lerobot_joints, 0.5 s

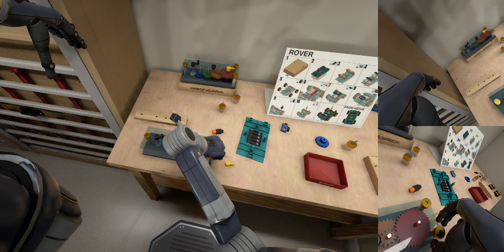R joints -66 25 20 85 -48 -108 84, 405 7 83, 1 0 -100, 61 -79 0, 33, tips 15 23 124, 24 71 125, 6 71 125, -10 41 66, -22 39 59. L joints 70 80 -31 105 75 -115 18, 406 375 433, 0 0 -100, -100 0 0, 96, tips 15 12 123, 21 -106 124, 4 -106 125, -13 -107 122, -28 -104 102. Torso joints 655. Base. Head 12 55. Camera 103 18 685, 56 12 -82, 21 -98 0
{"right_j1.pos": -65.7, "right_j2.pos": 25.1, "right_j3.pos": 20.3, "right_j4.pos": 85.1, "right_j5.pos": -48.2, "right_j6.pos": -108.3, "right_j7.pos": 83.9, "right_grip.pos": 35, "right_thumb_x.pos": 15.2, "right_thumb_y.pos": 22.6, "right_thumb_z.pos": 124.3, "right_index_x.pos": 23.6, "right_index_y.pos": 71.2, "right_index_z.pos": 125.1, "right_middle_x.pos": 6.2, "right_middle_y.pos": 70.7, "right_middle_z.pos": 124.9, "right_ring_x.pos": -10.2, "right_ring_y.pos": 40.5, "right_ring_z.pos": 66.0, "right_little_x.pos": -21.7, "right_little_y.pos": 39.2, "right_little_z.pos": 59.2, "left_j1.pos": 69.9, "left_j2.pos": 79.8, "left_j3.pos": -31.3, "left_j4.pos": 105.2, "left_j5.pos": 74.5, "left_j6.pos": -115.2, "left_j7.pos": 17.8, "left_grip.pos": 100, "left_thumb_x.pos": 15.1, "left_thumb_y.pos": 12.0, "left_thumb_z.pos": 123.1, "left_index_x.pos": 21.1, "left_index_y.pos": -105.7, "left_index_z.pos": 124.2, "left_middle_x.pos": 4.0, "left_middle_y.pos": -106.2, "left_middle_z.pos": 125.3, "left_ring_x.pos": -12.5, "left_ring_y.pos": -106.9, "left_ring_z.pos": 121.5, "left_little_x.pos": -28.1, "left_little_y.pos": -104.4, "left_little_z.pos": 102.2, "t1.pos": 655.1, "forward.pos": 0.0, "left.pos": 0.0, "turn_left.pos": 0.0, "pan.pos": 12.0, "tilt.pos": 55.1}

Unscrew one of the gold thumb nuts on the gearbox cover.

{"right_j1.pos": -66.8, "right_j2.pos": 32.4, "right_j3.pos": 26.1, "right_j4.pos": 76.5, "right_j5.pos": -52.7, "right_j6.pos": -114.5, "right_j7.pos": 97.0, "right_grip.pos": 35, "right_thumb_x.pos": 15.4, "right_thumb_y.pos": 21.9, "right_thumb_z.pos": 124.3, "right_index_x.pos": 23.7, "right_index_y.pos": 70.8, "right_index_z.pos": 125.1, "right_middle_x.pos": 6.2, "right_middle_y.pos": 70.8, "right_middle_z.pos": 124.8, "right_ring_x.pos": -10.2, "right_ring_y.pos": 40.5, "right_ring_z.pos": 66.1, "right_little_x.pos": -21.6, "right_little_y.pos": 39.2, "right_little_z.pos": 59.3, "left_j1.pos": 69.8, "left_j2.pos": 80.0, "left_j3.pos": -31.1, "left_j4.pos": 105.0, "left_j5.pos": 74.6, "left_j6.pos": -115.3, "left_j7.pos": 17.9, "left_grip.pos": 100, "left_thumb_x.pos": 15.0, "left_thumb_y.pos": 12.0, "left_thumb_z.pos": 123.1, "left_index_x.pos": 21.1, "left_index_y.pos": -105.7, "left_index_z.pos": 124.2, "left_middle_x.pos": 4.0, "left_middle_y.pos": -106.2, "left_middle_z.pos": 125.3, "left_ring_x.pos": -12.5, "left_ring_y.pos": -106.9, "left_ring_z.pos": 121.5, "left_little_x.pos": -28.1, "left_little_y.pos": -104.4, "left_little_z.pos": 102.2, "t1.pos": 653.9, "forward.pos": 0.0, "left.pos": 0.0, "turn_left.pos": 0.0, "pan.pos": 11.9, "tilt.pos": 55.0}
